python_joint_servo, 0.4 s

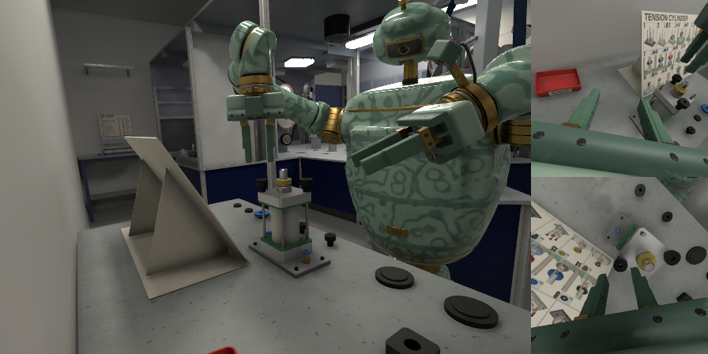R joints 130 27 -100 88 -103 114 160, 528 -120 1065, 0 1 -100, -67 74 1, 34. L joints 89 60 -64 128 82 -52 -139, 537 118 1070, 61 -66 -43, -74 -68 0, 56. Torso joints 235. Base. Camera 893 317 1125, -64 -74 -18, -75 66 -5
right.servo_j([2.273, 0.465, -1.753, 1.531, -1.795, 1.982, 2.788])
right.gripper.move(0.034)
left.servo_j([1.547, 1.053, -1.114, 2.239, 1.426, -0.911, -2.426])
left.gripper.move(0.056)
torso.move(0.235)
base.move(0.000, 0.000, 0.000)

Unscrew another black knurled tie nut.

right.servo_j([2.219, 0.483, -1.747, 1.589, -1.820, 1.922, 2.856])
